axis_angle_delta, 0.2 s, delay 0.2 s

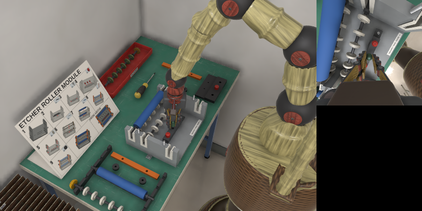R 463 3 70, 0 0 -100, -90 -43 0, 19. Base. Camera 95 818 1232, 31 -57 -76, -88 -48 0

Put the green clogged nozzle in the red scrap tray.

position: 0.0 0.0 1.5; rotation: -0.19 0.88 -0.44 0.2; gripper: 1.1
base: 0.0 0.0 0.0
